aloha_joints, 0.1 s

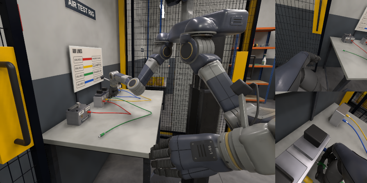R joints -16 44 77 84 129 69 -132, 459 -478 42, 26 16 -95, -18 -96 -22, 0, tips 19 36 106, 18 56 109, 7 46 62, -10 43 56, -22 42 51. L joints 106 46 -47 74 94 -115 -27, 257 471 191, -10 -71 -70, -99 13 0, 96, tips 15 12 123, 21 -106 124, 4 -106 125, -13 -107 122, -28 -104 102. Torso joints 621. Base. Camera 403 766 430, -15 -96 -26, -99 15 0
[1.854, 0.810, -0.824, 1.291, 1.634, -2.015, -0.470, 1.00, 0.015, 0.012, 0.123, 0.021, -0.106, 0.124, 0.004, -0.106, 0.125, -0.013, -0.107, 0.122, -0.028, -0.104, 0.102, -0.277, 0.767, 1.336, 1.459, 2.253, 1.198, -2.310, 0.00, 0.019, 0.036, 0.106, 0.018, 0.056, 0.109, 0.007, 0.046, 0.062, -0.010, 0.043, 0.056, -0.022, 0.042, 0.051, 0.621, 0.000, 0.000, 0.000]

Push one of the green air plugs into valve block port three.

[1.855, 0.811, -0.824, 1.290, 1.634, -2.016, -0.471, 1.00, 0.015, 0.012, 0.123, 0.021, -0.106, 0.124, 0.004, -0.106, 0.125, -0.013, -0.107, 0.122, -0.028, -0.104, 0.102, -0.277, 0.769, 1.337, 1.460, 2.256, 1.201, -2.314, 0.00, 0.020, 0.052, 0.097, 0.022, 0.040, 0.097, 0.007, 0.045, 0.062, -0.010, 0.043, 0.055, -0.022, 0.042, 0.051, 0.621, 0.000, 0.000, 0.000]
